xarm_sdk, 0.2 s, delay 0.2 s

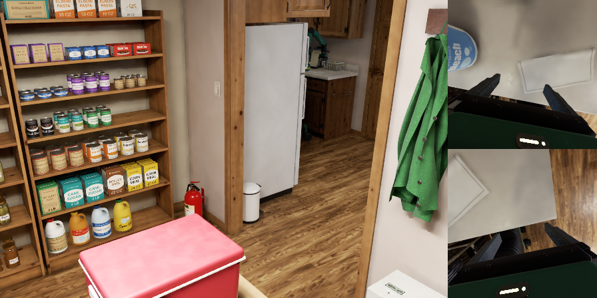R 394 -229 155, -1 0 -100, 0 -100 0, 110. L 509 175 161, -1 0 -100, 0 -100 0, 110. Base. Camera -3792 -3945 944, 53 77 -34, 82 -57 -1
right.set_servo_cartesian([393.8, -229.0, 155.1, -179.8, 0.4, 0.0])
right.set_gripper_position(850)
left.set_servo_cartesian([508.8, 175.2, 161.4, -179.8, 0.5, 0.0])
left.set_gripper_position(850)
base.move(0.0, 0.0, 0.0)

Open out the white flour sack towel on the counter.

right.set_servo_cartesian([388.4, -226.2, 157.8, -179.9, 0.2, 0.0])
left.set_servo_cartesian([503.5, 178.0, 163.9, -179.9, 0.2, 0.0])
base.move(0.0, 0.8, 0.0)
